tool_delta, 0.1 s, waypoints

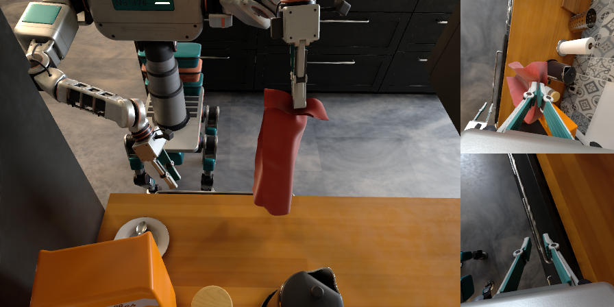R -184 916 641, 41 86 -30, -14 -26 -95, 31. L 143 467 529, 10 90 -43, -1 -43 -90, 3. Camera 1791, 0 77 63, 100 0 0

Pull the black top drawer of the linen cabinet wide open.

R499499547500500500500 L500500500500500501503
